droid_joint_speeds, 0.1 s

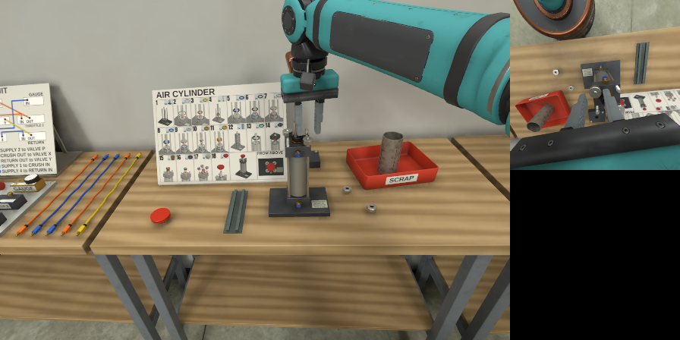R joints -14 -8 94 0 94 21, 551 121 243, 0 0 -100, 13 99 0, 30. Base. Camera -18 317 539, 83 -10 -56, -17 -98 -9

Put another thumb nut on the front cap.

[0.18, 0.01, -0.06, 0.00, 0.05, -0.18, 0.68, 0.000, 0.000, 0.00]
